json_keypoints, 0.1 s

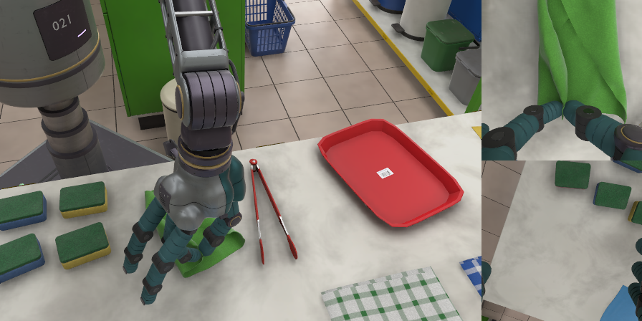R 522 -664 276, 0 0 -100, 34 94 0, 202, tips 0 -119 232, 37 116 235, 0 116 235, -37 116 235. L 780 -295 48, -5 -11 -99, 39 91 -12, 0, tips 0 16 232, 37 -124 232, 0 -10 235, -37 -125 232. Camera 1102 -658 797, -37 58 -72, 85 53 0
{"right": {"points": [522.0, -663.8, 396.0, 484.5, -767.8, 275.7, 559.8, -559.3, 276.3], "thumb": [0.0, -119.1, 232.0], "index": [36.8, 116.4, 234.7], "middle": [0.0, 116.4, 234.7], "ring": [-36.8, 116.4, 234.7]}, "left": {"points": [786.5, -281.6, 167.4, 784.3, -285.4, 47.1, 776.6, -303.7, 49.4], "thumb": [0.0, 16.4, 232.3], "index": [36.8, -124.3, 232.1], "middle": [0.0, -9.7, 235.4], "ring": [-36.8, -124.8, 231.9]}}

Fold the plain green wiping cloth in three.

{"right": {"points": [522.3, -663.5, 396.0, 484.8, -767.5, 275.7, 560.0, -559.0, 276.3], "thumb": [0.0, -119.0, 232.1], "index": [36.8, 116.3, 234.7], "middle": [0.0, 116.3, 234.7], "ring": [-36.8, 116.3, 234.7]}, "left": {"points": [786.0, -279.9, 166.9, 784.9, -283.9, 46.6, 777.3, -302.3, 48.9], "thumb": [0.0, -10.1, 219.5], "index": [36.9, -125.1, 231.8], "middle": [0.0, 30.0, 212.8], "ring": [-36.9, -124.3, 232.1]}}
